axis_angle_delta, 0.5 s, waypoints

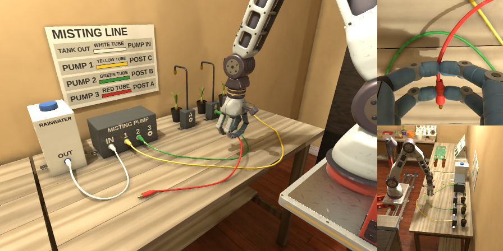R 673 62 68, 4 1 -100, 0 100 1, 0, tips 19 -7 131, 18 6 131, -18 11 130, -18 -12 130. Base. Camera 205 622 443, 72 -56 -42, -62 -78 -2

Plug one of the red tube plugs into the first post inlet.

position: 11.9 -2.7 -1.5; rotation: -0.19 -0.01 0.98 3.1; thumb: 0.0 2.0 -1.7; index: 0.0 -3.0 -2.7; middle: 0.0 -2.9 -2.3; ring: 0.0 3.0 -2.4
base: 0.0 -0.1 0.0
